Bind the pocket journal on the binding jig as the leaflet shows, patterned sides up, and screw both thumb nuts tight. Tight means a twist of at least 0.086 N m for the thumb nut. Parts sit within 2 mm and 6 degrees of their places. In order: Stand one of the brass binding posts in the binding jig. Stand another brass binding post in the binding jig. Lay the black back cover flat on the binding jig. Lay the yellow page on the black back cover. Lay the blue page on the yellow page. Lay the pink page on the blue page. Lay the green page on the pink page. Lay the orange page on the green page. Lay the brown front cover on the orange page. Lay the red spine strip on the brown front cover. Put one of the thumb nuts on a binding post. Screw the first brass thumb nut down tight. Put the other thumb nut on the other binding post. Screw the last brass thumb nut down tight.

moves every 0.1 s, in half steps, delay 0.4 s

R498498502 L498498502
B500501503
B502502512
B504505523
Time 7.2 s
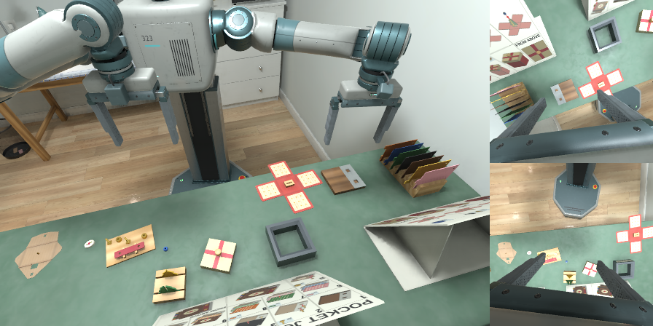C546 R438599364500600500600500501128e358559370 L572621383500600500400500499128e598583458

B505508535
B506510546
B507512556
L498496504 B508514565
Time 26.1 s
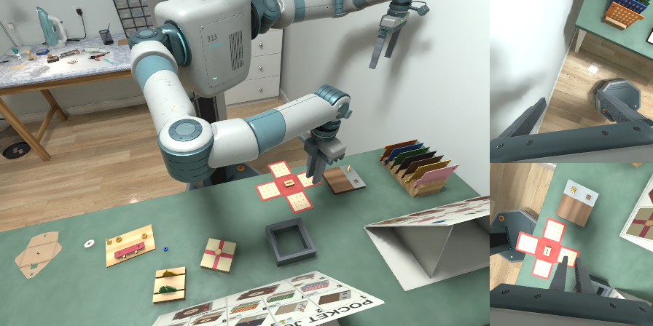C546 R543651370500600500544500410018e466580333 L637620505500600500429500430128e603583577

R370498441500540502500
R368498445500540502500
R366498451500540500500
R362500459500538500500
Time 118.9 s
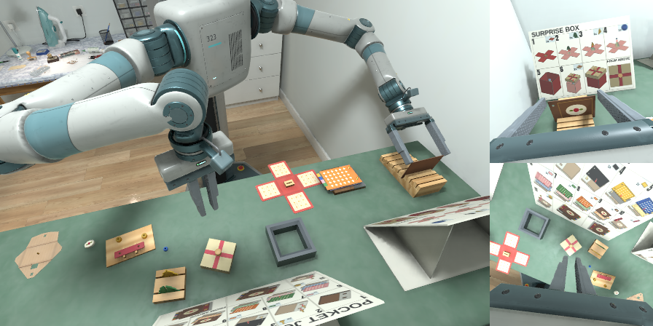C546 R477616326499600498416498446018e395567332 L644651391523540412403500475128e616601533

hold
hold
hold
hold
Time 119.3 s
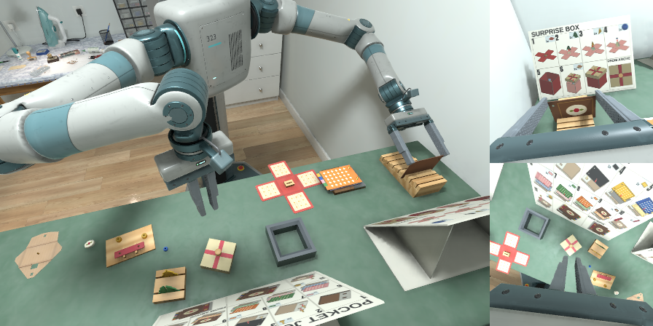C546 R477616326499600498416498446018e395567332 L644651391523540412403500475119e617601533

L498490500
L498480500
L498462498502500500500
L496444494506500500500
L492426486512500504500
L484416476520500506500e522392456
L476416472528500508500
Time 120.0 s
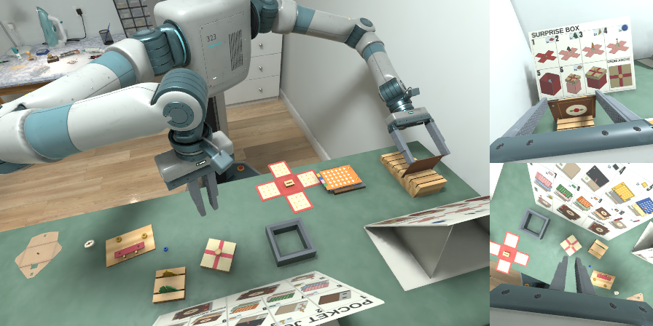C546 R477616326499600498416498446018e395567332 L644648391523541412403500474119e617599533

L468426472536500508500
L456448478540500510500
L444472486544502510500
L434496492546502512500
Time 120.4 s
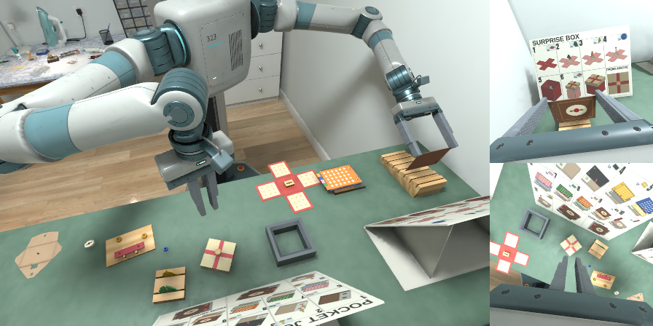C546 R477616326499600498416498446018e395568332 L643636388523548415403500474119e620584528

L428510498548502512500
L424518500548500512500
L424520500548500512500e484450402
L424520502548500512500
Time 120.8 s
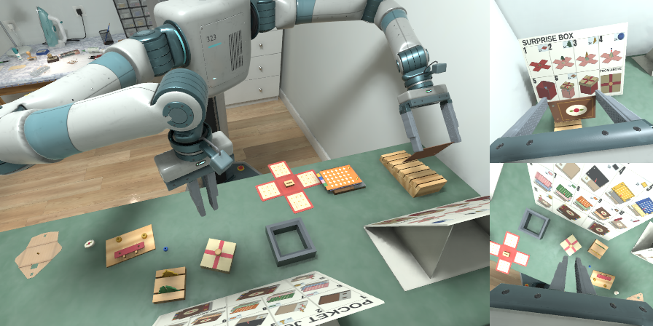C546 R477616326499600498416498446018e395568332 L635630384519567429403500474119e621568516

L422518502548500512500
L422516504548500512500
L422518504546500512500
L424522504546500512500
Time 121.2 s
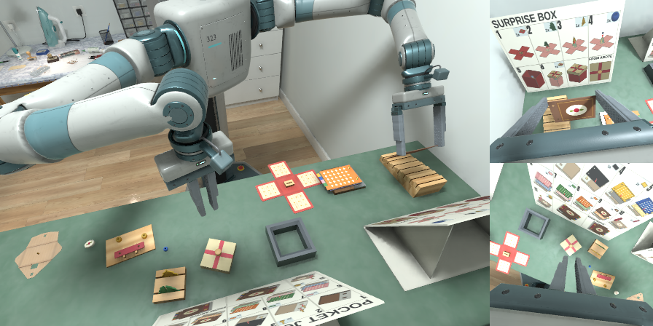C546 R477616326499600498416498446018e395567332 L623634384513585449403500475119e619559502

L424532504546500512500
L422546504546500512500
L422560504546500512500e448522380
L424570504546500512500e444538382
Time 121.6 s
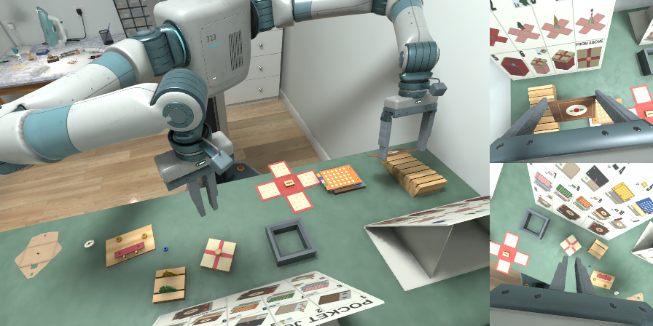C546 R477617325499600498416498446018e395567332 L611637384507596473403500475119e615555486

L424574504546500512500e436548378
L424574504546500510500
L426574504546500510500
L434570504540502508500
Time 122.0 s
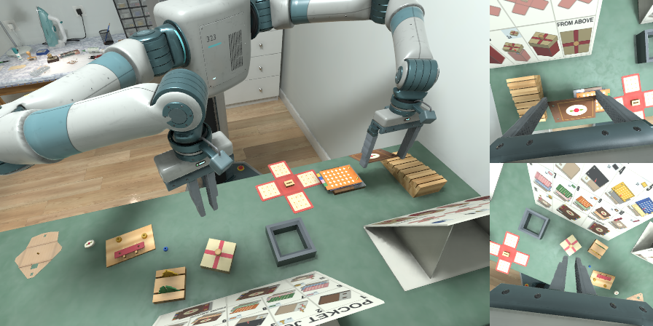C546 R477617325499600498416498446018e394567332 L598646384500600499403500474119e607558468

L444564504534500508500
L462554504522500506500
L478544504
L490532504
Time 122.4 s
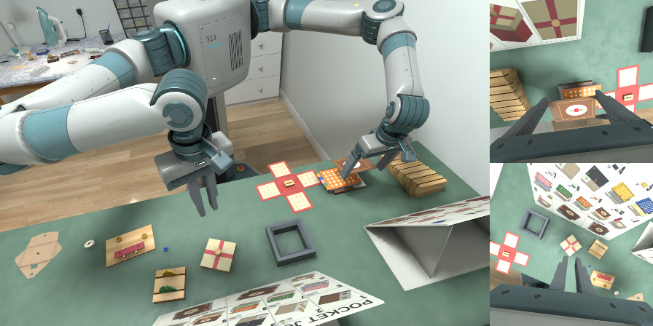C546 R477617325499600498416498446018e395567332 L587658384494597524403500475119e596568450

L496520504
L498512504500500500500
hold
hold
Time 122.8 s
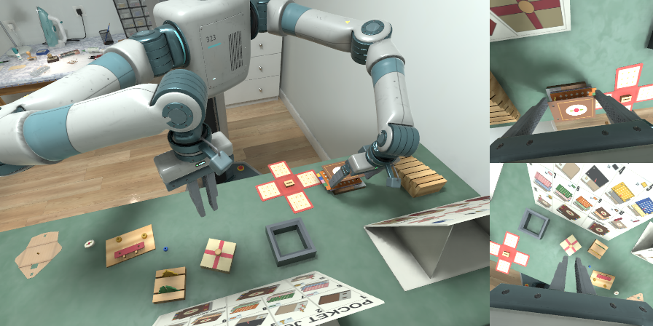C546 R477617325499600498416498446018e395567332 L582666384491594534403500475119e590576443

hold
hold
hold
hold
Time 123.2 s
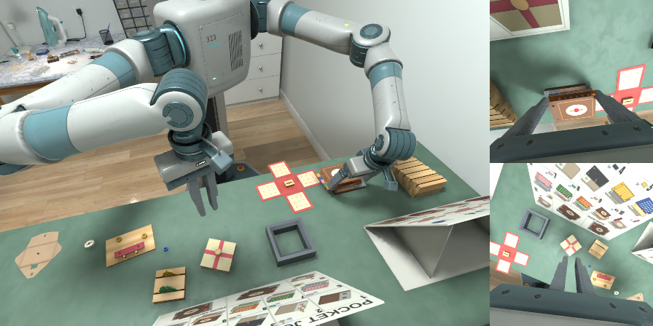C546 R477617325499600498416498446018e395567332 L581668384491594534403500475119e590577442

L502496504
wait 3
L500498504
L500500504
L500504504
L500508504
L500510504
L500512504498500500500
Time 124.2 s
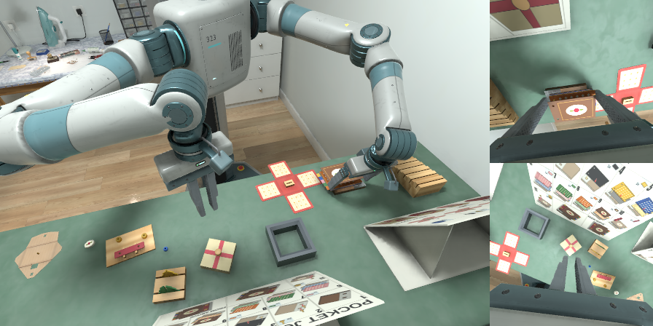C546 R477617325499600498416498446018e395567332 L582668384491594534403500475119e590577443

L500510504494500498500
L500510502492500498500
L500506502492500498500
L498504502494500500500
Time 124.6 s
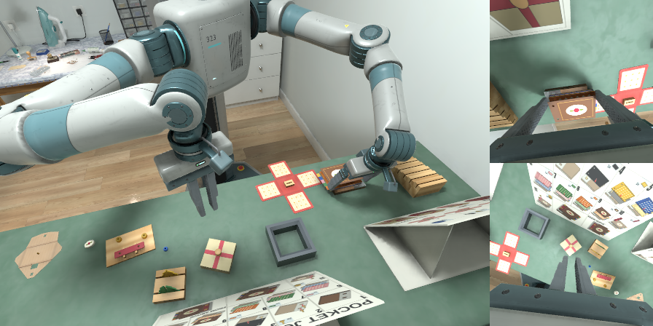C546 R477617325499600498416498446018e395567332 L582670384491594534403500475119e590578443

L498502502496500500500
hold
hold
hold
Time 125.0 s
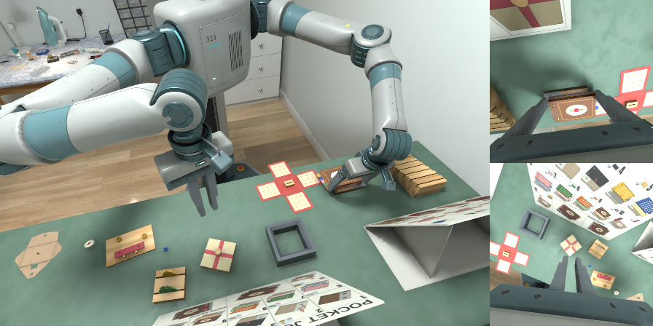C546 R477617326499600498416498446018e395567332 L582671384492595530403500475119e592578445

R488506504500502500540 L500498504498500500514
R472516506500502500540 L500496504
R446534506500504500540 L500488504e496488492
R422550508500506500536 L500476506e498484494
R402562510500506498500 L502456516
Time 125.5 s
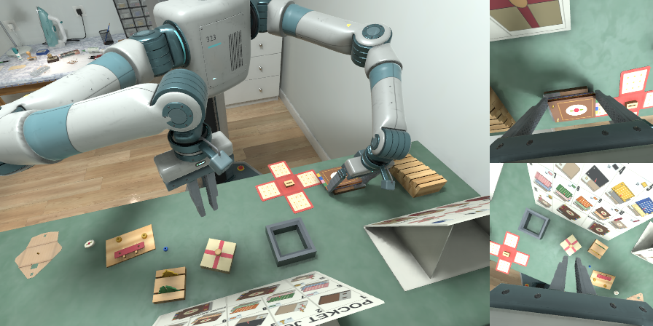C546 R476617325499600498416498446030e394568332 L582672384492595529403500475128e592578445

R392570512502506498500 L506440534
R390572512502508500500 L516430560
R390572512502508500500 L522428586498502502500
R390572512500508500500 L526432606e566444598
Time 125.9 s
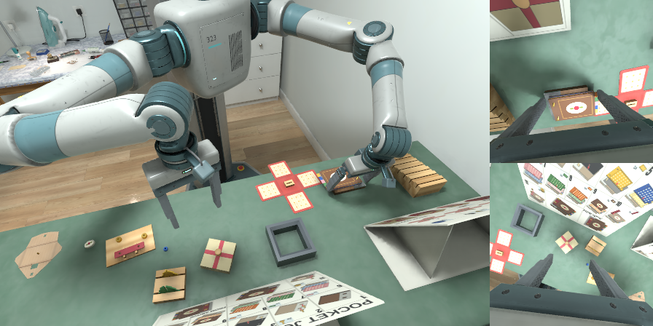C546 R466624326499600498414498449095e383571337 L582669385492595529403500475128e593575446

R388572512500508500500 L528436616496502504500e566444608
R386572512500508500500 L527448624e562452616
R386570510500508500500 L529460630496502504500e558462622
R388562510500506500500 L531472636
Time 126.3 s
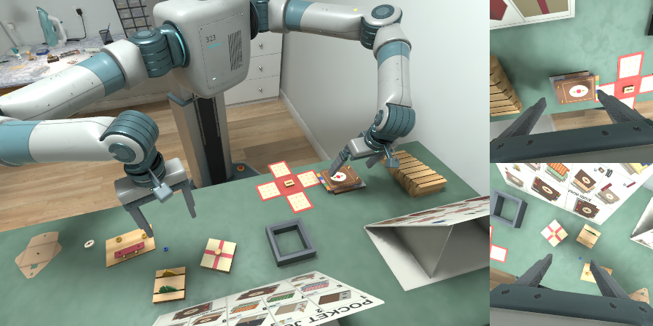C546 R448636327500600499412499452095e365573347 L585658396492596528403499475128e602566458

R392554510500506500500 L531478638498502504500
R396544510500506500500e438492572 L531486638498502504500
R402538510500508500500e446496568 L531494640496502504500
R420534508 L531502640
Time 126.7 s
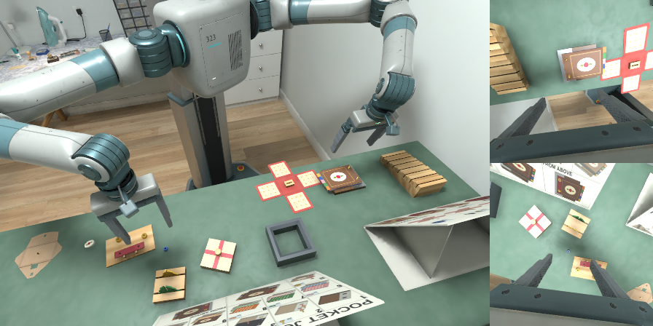C546 R430648328500600500410500456095e351573360 L589651416491596525403498476128e612558478

R440534506500504500500 L533508640496502504500
R466534504 L533514640e511508642
R484532504 L533516638496502504500
R494526502 L531514634
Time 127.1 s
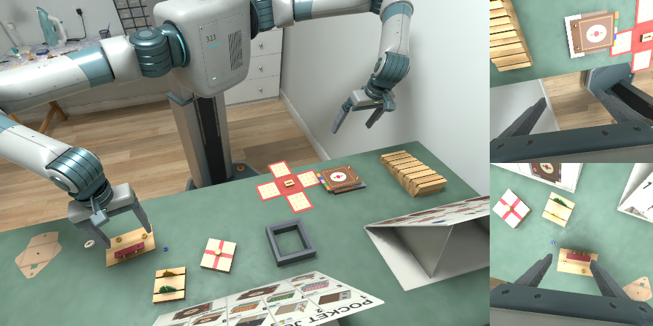C546 R414655329500600500409500460095e341572372 L594649438490597523403495478128e619557502

R498518502 L527512628496502502500
L522510606
L516508578
R500500502 L510504546
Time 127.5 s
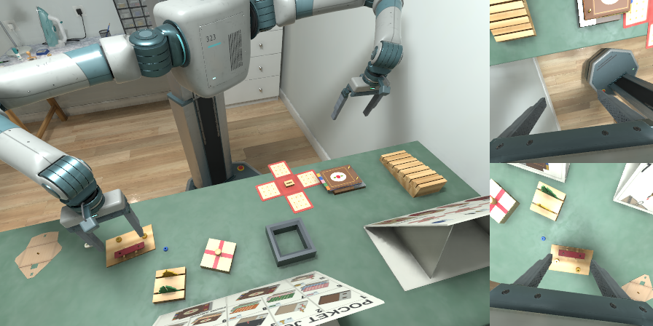C546 R409661330500600500408500460095e340571374 L600652460489597520403493479128e620559526

hold
hold
hold
hold
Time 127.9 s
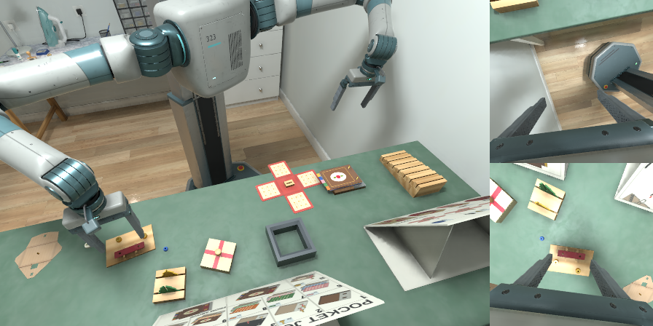C546 R409662330500600500408500460095e340571373 L603653475488597519402492479128e618562542

hold
R500504502
R500510502
R500524502
R500534502
R500540502
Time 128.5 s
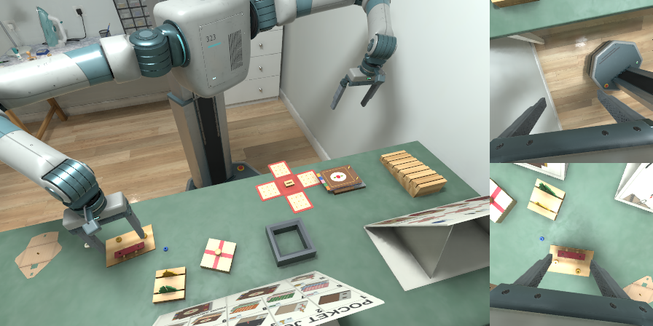C546 R409662330500600500408500460095e340571373 L603653475488597520402492479128e618562543

R500542502
R498540502
R498534500
R498526502
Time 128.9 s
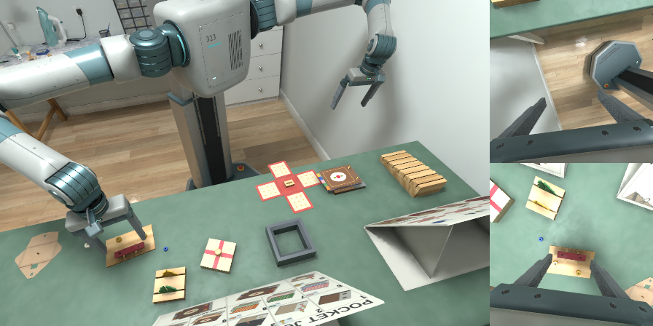C546 R409667330500600500408500460095e341571372 L603653475488597520402492479128e618562543

R500516502
R500508502
hold
hold
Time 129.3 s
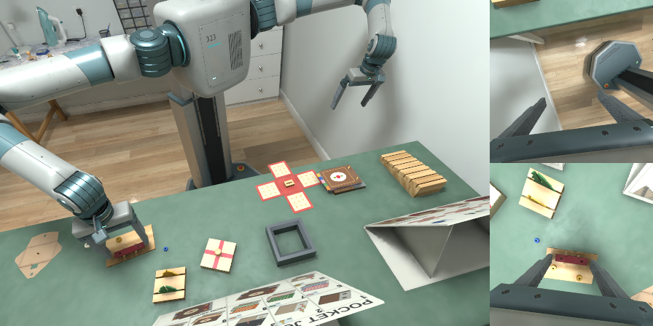C546 R409673330500600500408500460095e342572370 L603653475488597520402492479128e618562543

R500498502500502500484
hold
hold
hold
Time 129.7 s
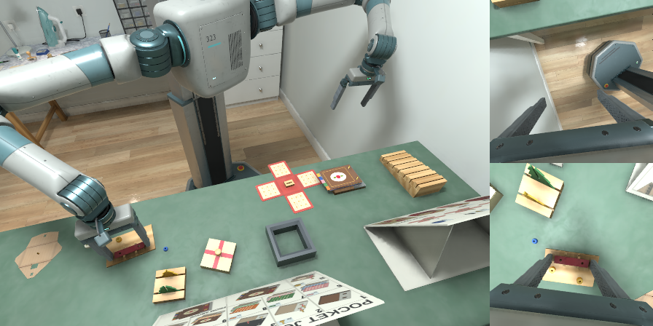C546 R409675330500600500408500460095e343572369 L603653475488597520402492479128e618562543

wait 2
R500488502
R500474502
R510450506500498500500
R524430512500494500500
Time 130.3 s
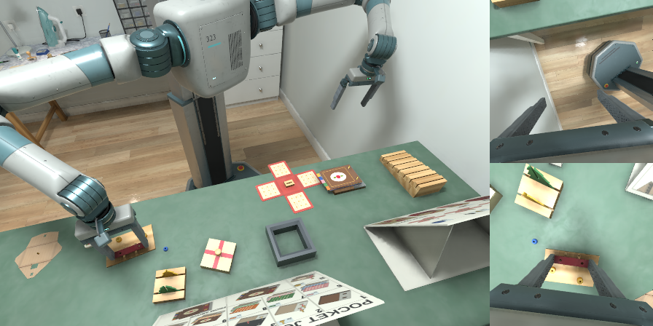C546 R409675330500600500408500461085e343572369 L603653475488597520402492479128e618562543

R548414520500488500500
R570408528500484500500
R588412532500480500500
R602422534500478500500
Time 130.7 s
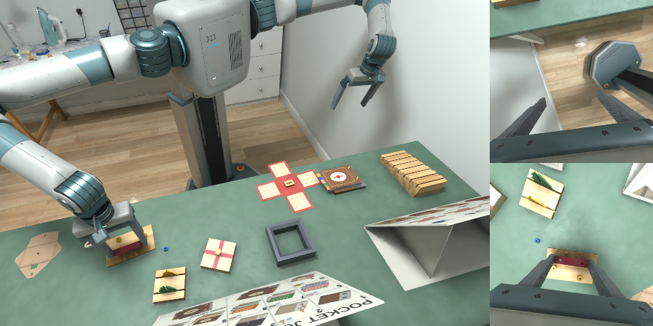C546 R411669330500600500408500460085e342571371 L603653475488597520402493479128e618562543

R614444536502476500500
R626466537502474500500
R634484537502472500500
R638494537500472500500
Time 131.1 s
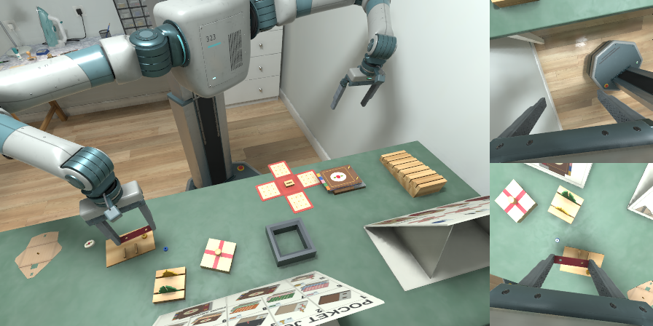C546 R423655335500600499413500451085e346572366 L603653475488597520402493479128e618562543

R638496539500472500500e626518403
R638498539500472498500e634514411
R638498539500470498500e644506417
R638498539500470498500e648512427
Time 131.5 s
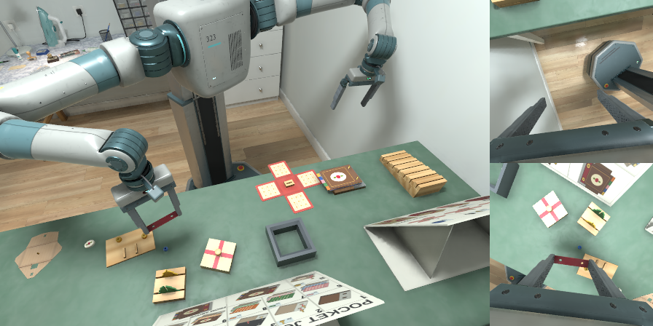C546 R444651340500600500421500439085e361575351 L603653475488597520402493479128e618562543

R638498541500470500500e652508433
R636498543500472500500
R636500545500472498500
R636496547500470498500
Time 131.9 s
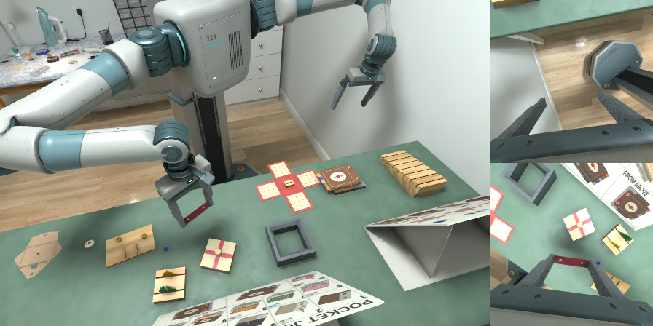C546 R467651346500600500432500427085e383577337 L603653475488597520402493479128e618562543

R636496547500470498500
R636498549500470498500
R636498551500470498500
R634498555500470498500e654500503
